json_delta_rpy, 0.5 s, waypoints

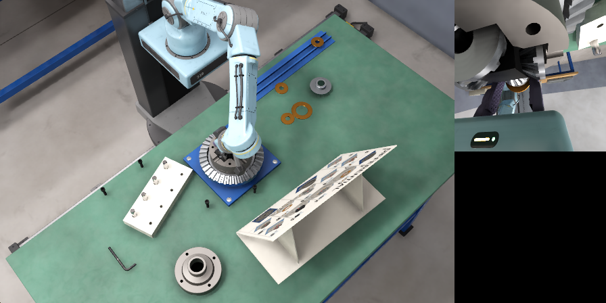R 527 -247 105, -59 0 -81, 0 -100 0, 44. Base. Camera 1175 -712 1453, -39 30 -87, 66 75 -4

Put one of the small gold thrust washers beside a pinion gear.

{"arm": {"position": {"x": -0.6, "y": -0.8, "z": 2.0}, "rotation": {"roll": -0.1, "pitch": 0.0, "yaw": 0.0}, "grip": 0.82}}
